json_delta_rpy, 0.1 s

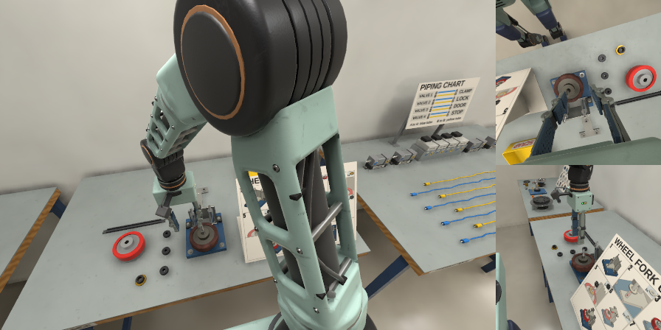R 386 216 174, 0 1 -100, 0 100 1, 55. Base. Camera 2 115 715, 73 -17 -66, -23 -97 0

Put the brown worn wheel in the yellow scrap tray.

{"arm": {"position": {"x": 3.1, "y": -9.7, "z": -6.3}}}
